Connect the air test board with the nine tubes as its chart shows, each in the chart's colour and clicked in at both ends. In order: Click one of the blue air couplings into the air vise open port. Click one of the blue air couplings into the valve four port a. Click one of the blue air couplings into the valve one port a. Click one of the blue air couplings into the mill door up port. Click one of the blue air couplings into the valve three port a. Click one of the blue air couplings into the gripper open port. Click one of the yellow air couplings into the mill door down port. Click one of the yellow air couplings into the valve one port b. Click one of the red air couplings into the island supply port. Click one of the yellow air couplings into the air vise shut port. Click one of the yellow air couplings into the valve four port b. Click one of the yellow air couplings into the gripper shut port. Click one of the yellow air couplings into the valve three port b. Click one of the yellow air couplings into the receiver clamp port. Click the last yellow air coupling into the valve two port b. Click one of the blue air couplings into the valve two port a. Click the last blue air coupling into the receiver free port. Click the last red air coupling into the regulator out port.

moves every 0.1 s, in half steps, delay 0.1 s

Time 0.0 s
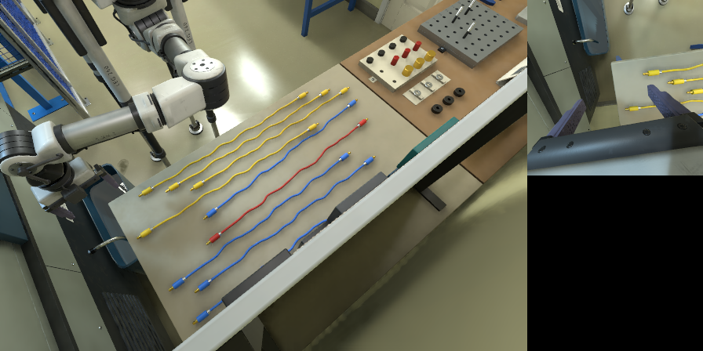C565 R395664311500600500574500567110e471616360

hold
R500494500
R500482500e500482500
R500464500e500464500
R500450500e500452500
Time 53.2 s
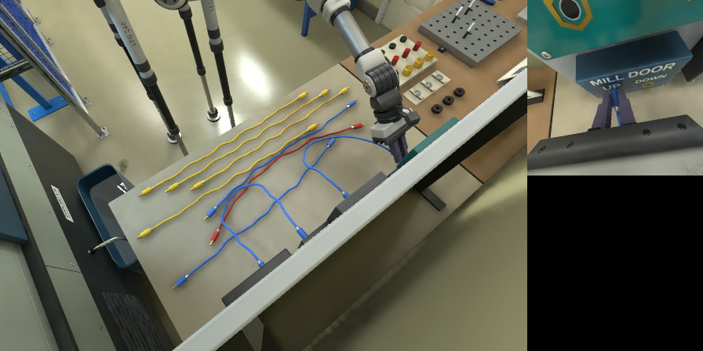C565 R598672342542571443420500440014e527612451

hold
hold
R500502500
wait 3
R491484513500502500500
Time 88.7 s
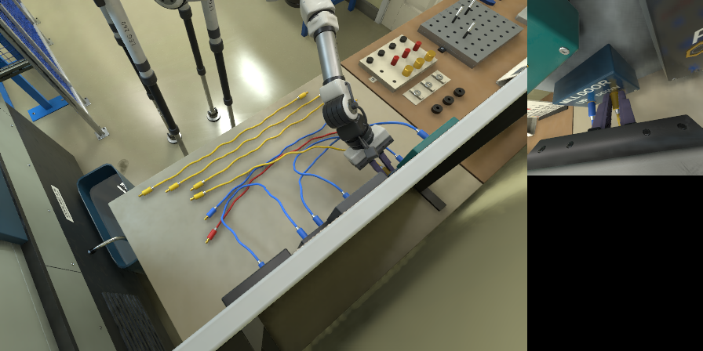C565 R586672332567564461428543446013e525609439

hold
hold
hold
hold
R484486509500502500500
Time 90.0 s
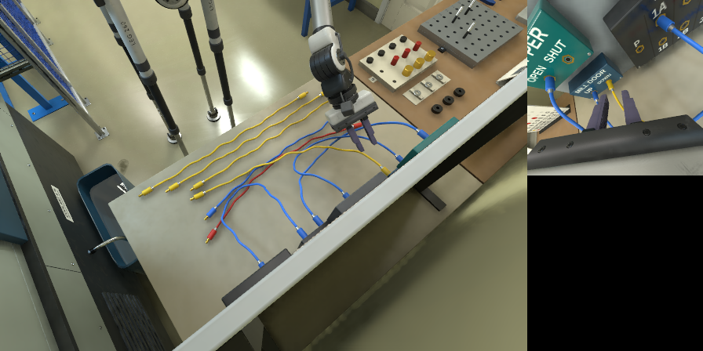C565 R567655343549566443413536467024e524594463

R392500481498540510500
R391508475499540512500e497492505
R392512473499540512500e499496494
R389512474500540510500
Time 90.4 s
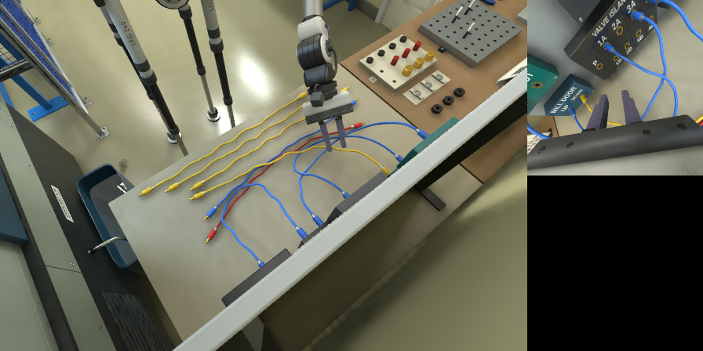C565 R546654340527568432405529491024e523592468

R390510477500540510500
R390508479502540511500
R392508481502538511500
R391508482502538511500
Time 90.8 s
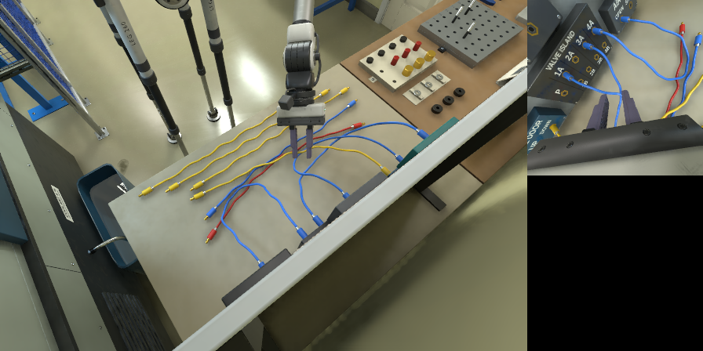C565 R523656335502569428404523518024e524594466

R389508484503540509500
R389506484503540509500
R389506484505540511500
R391506485506538509500
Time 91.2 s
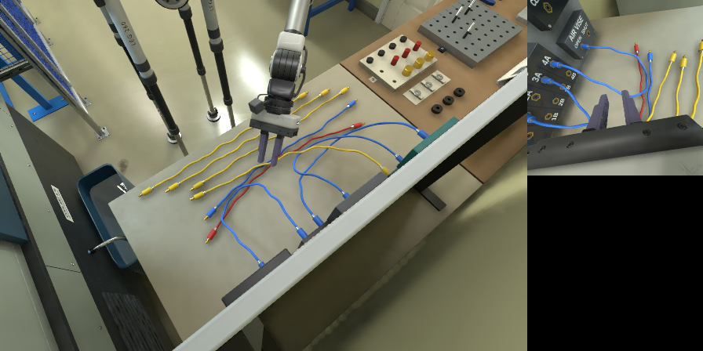C565 R501658332478570432412516544024e526602460

R390506487506538509500
R392510488507538507500
R399516488507540507500
R421534491507540507500
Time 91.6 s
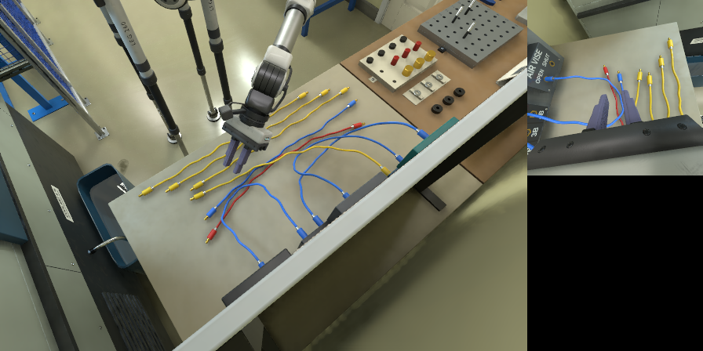C565 R478659329457571444426508567024e527610449

R445556498507538507500
R467578502507532505500
R477588501505526503500
R482576497503514502500
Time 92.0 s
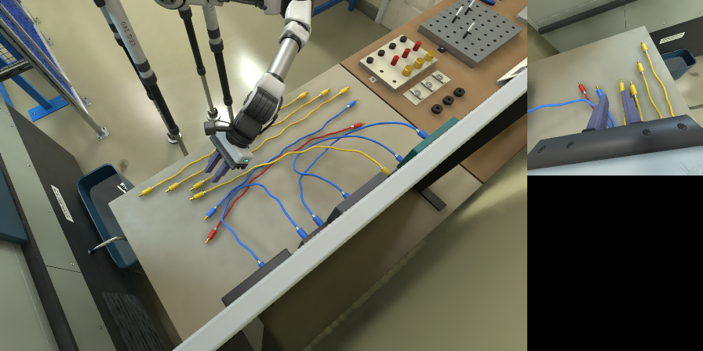C565 R465670328441571461446502584024e525623438

R485552494
R492526494
R497508498500500500500
hold
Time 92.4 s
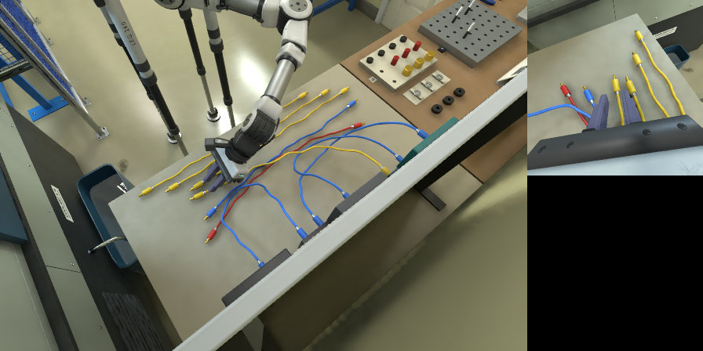C565 R462681328438571466452500588024e524630434

hold
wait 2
R486508492
R471516482
R462524478
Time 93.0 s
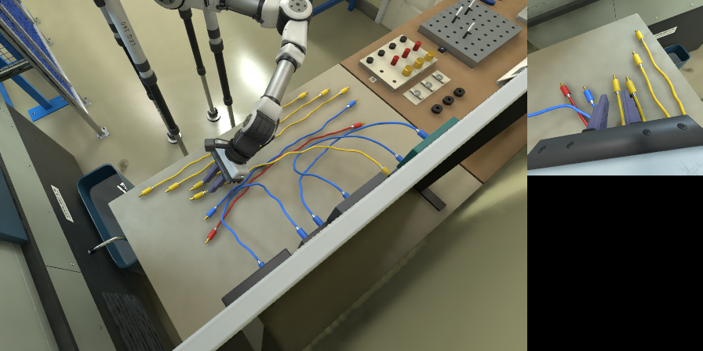C565 R461682327438571466452500588024e523630433

R466528479
R474530484
R484528489
R492518494
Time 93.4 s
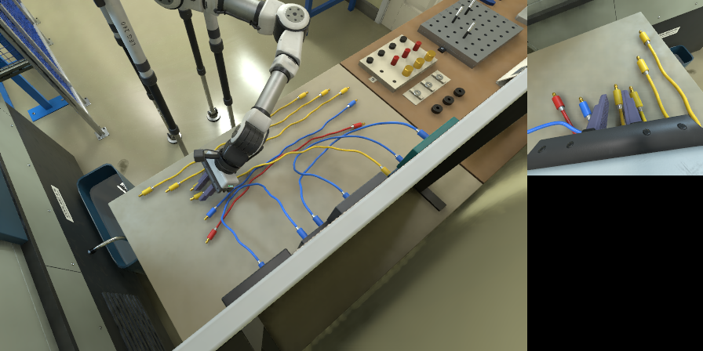C565 R455687323438571466452500588024e521633427

hold
R500500500
R500500500500500500476
R500500500
hold
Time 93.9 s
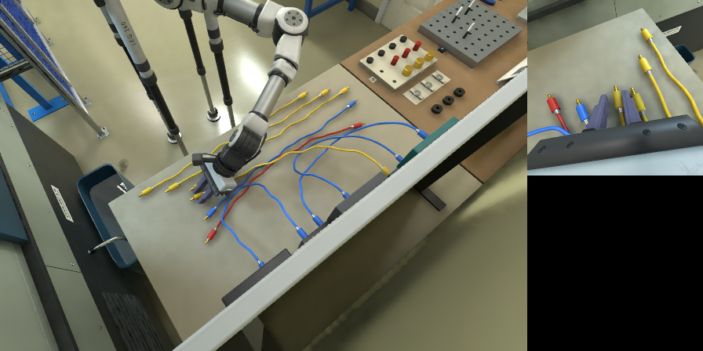C565 R453689322438571466452500588024e521634426

hold
hold
hold
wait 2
R500478500503494502500
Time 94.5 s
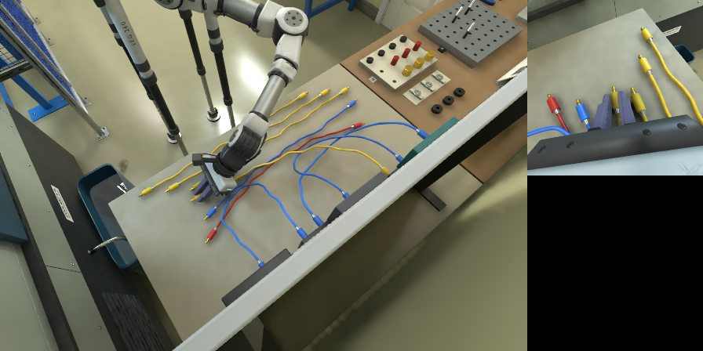C565 R453689322438571466452500588013e521634426

R502450501507486505500
R502418501511476505500
R501398498511470508500
R502386497512468511500
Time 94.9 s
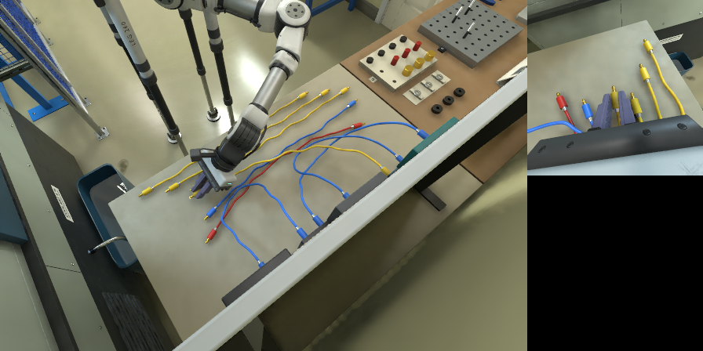C565 R454681322439571464444495583013e522627427

R508386499514466512500
R518394498512464514500
R530408499511464515500
R548426502511464515500
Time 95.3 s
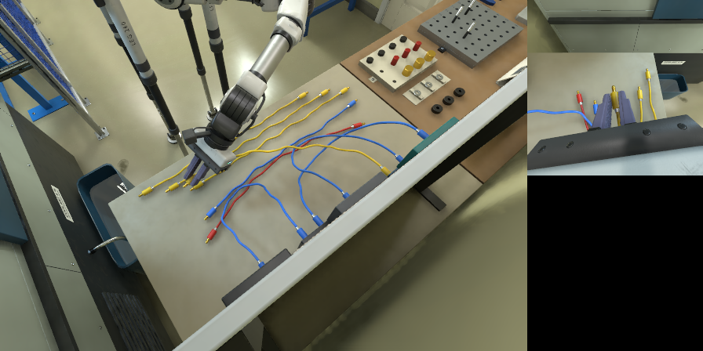C565 R456658322444570456427483566013e524611431

R564444503511464515500
R583464507509464516500
R598480510507464517500
R611490512507464517500
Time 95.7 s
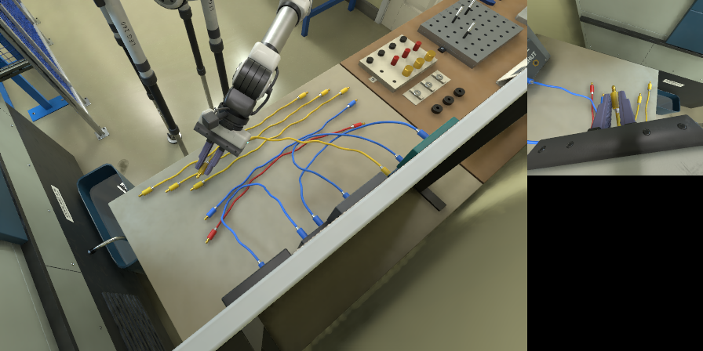C565 R468645323449568447415470543013e525603440

R617496511507464517500
R618498509505464518500
R619500507503464517500
R619500507502462518500
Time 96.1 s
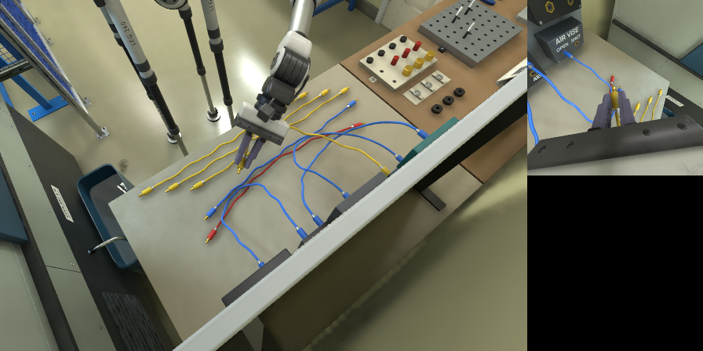C565 R491644325455564438412457519013e526605451

R620500510502462518500
R620498510500464517500e500506532
R621496509499464516500
R621496509497464518500
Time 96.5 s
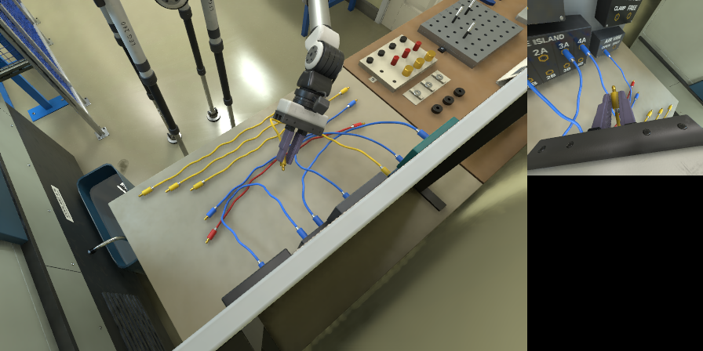C565 R516644327465560428416446496013e527608459

R621498509496464519500
R618500509495464518500
R614506508494462515500
R591524505494464515500
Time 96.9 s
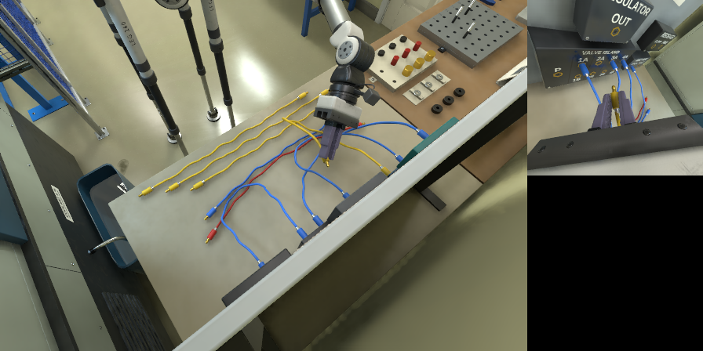C565 R540643328477554419428435478013e527611462

R563544500492468514500
R529568496492470511500
R508580491493472510500
R493572483494480508500
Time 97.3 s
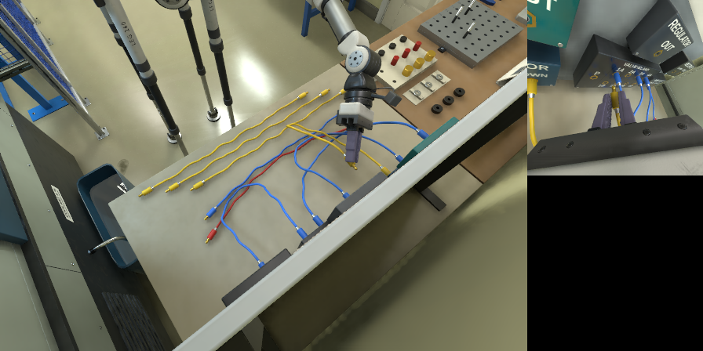C565 R555652329492548413441427465013e527616464

R489558473497488505500
R485546465
R482538463
R479534461
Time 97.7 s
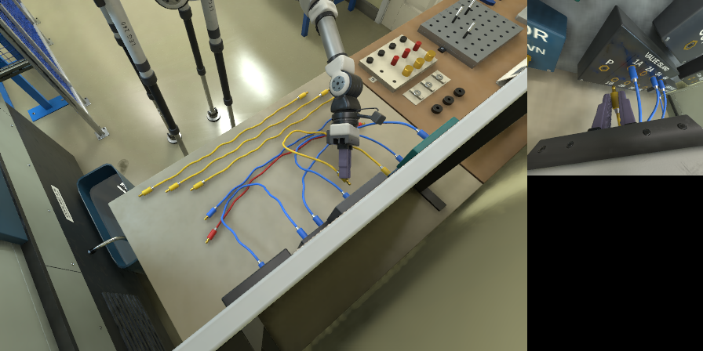C565 R553664324499545411448423462013e527619460

R480532462
R489524463
R499514470
R503506482
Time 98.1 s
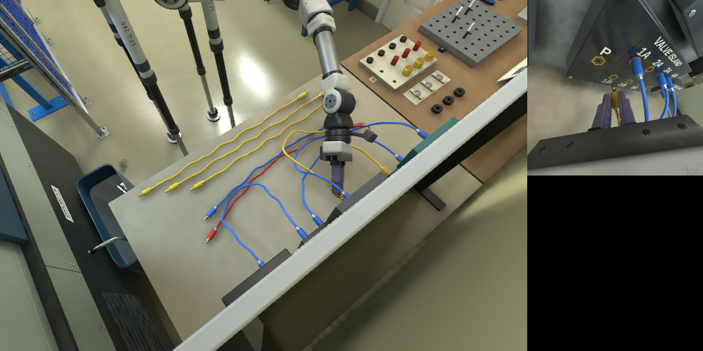C565 R549671316499545411448423462013e527621453

hold
hold
hold
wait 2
R502500497
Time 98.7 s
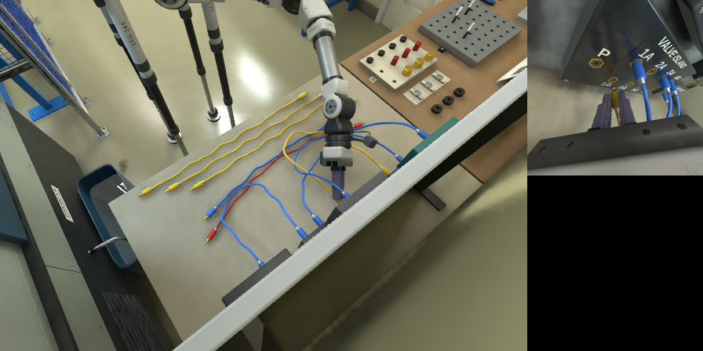C565 R549672313499545411448424462013e527622450

R507500493
R507500490
R507500490
R507498490
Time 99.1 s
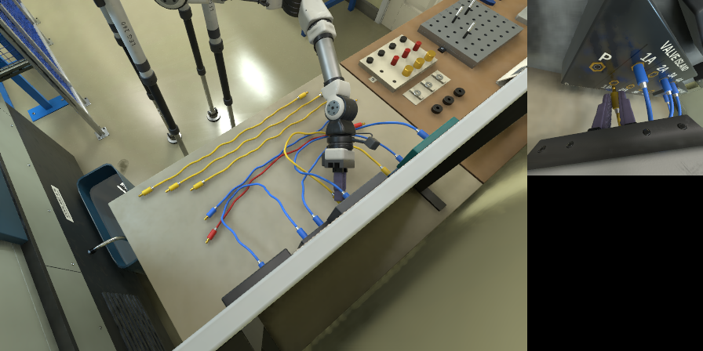C565 R551672312499546411448424462013e527623449

R506498492
R506500492
R507500493
R507500493
